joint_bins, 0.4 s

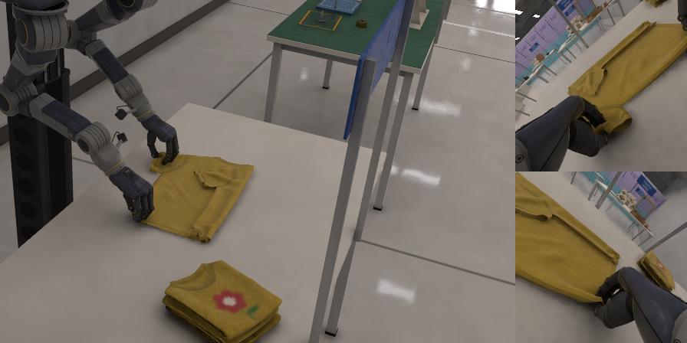R joints 25 -32 -16 114 7 -45 -24, 338 -173 14, 6 0 -100, 99 11 6, 4, tips 16 37 122, 21 55 124, 4 56 124, -12 54 121, -28 56 109. L joints -4 -47 -23 117 -47 -41 48, 241 107 14, 5 -1 -100, -99 -9 -5, 7, tips 16 -37 123, 21 -58 124, 4 -60 124, -12 -57 122, -28 -59 110. Torso joints 654. Base. Camera 1128 -1479 1051, -29 81 -50, 91 40 11

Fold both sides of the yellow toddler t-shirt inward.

129 131 126 126 126 126 131 0 130 140 122 127 120 125 128 124 126 128 126 128 128 125 128 128 132 129 128 132 126 125 0 129 118 123 128 134 126 128 132 127 128 130 128 129 130 128 128 128 128 128
